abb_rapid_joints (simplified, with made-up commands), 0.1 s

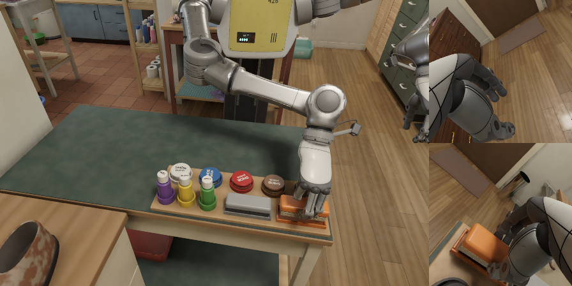R joints 80 12 -77 66 42 -81 81, 777 66 863, 0 -13 -99, 99 -14 2, 35, tips 14 26 134, 26 76 135, 7 77 135, -11 47 60. L joints 98 96 -122 131 41 -43 85, 565 401 922, 0 0 -100, -100 -9 0, 42, tips 14 -21 135, 25 -80 135, 7 -80 135, -12 -81 131. Torso joints 650. Base. Camera 1193 -137 1376, -78 -2 -63, -2 100 0
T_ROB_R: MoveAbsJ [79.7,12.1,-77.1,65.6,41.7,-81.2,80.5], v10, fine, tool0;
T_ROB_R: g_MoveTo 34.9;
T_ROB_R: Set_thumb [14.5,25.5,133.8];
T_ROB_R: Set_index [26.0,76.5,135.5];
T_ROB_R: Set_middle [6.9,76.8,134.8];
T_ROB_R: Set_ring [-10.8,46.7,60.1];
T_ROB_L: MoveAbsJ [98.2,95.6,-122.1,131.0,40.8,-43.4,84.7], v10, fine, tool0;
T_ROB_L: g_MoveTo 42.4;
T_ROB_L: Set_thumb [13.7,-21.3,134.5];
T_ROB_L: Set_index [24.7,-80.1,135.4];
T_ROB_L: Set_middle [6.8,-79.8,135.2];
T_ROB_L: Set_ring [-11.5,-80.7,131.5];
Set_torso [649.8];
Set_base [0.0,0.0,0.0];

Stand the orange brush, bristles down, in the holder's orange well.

T_ROB_R: MoveAbsJ [79.6,12.3,-77.1,66.0,41.6,-81.3,80.6], v20, fine, tool0;
T_ROB_R: g_MoveTo 20.1;
T_ROB_R: Set_thumb [12.5,43.6,129.6];
T_ROB_R: Set_index [24.4,68.7,133.0];
T_ROB_R: Set_middle [6.9,68.7,131.9];
T_ROB_R: Set_ring [-10.8,46.8,60.1];
T_ROB_L: g_MoveTo 42.6;
T_ROB_L: Set_thumb [13.3,-21.2,134.5];
T_ROB_L: Set_index [24.6,-79.5,135.4];
T_ROB_L: Set_middle [6.7,-79.7,135.2];
T_ROB_L: Set_ring [-11.5,-81.3,131.4];
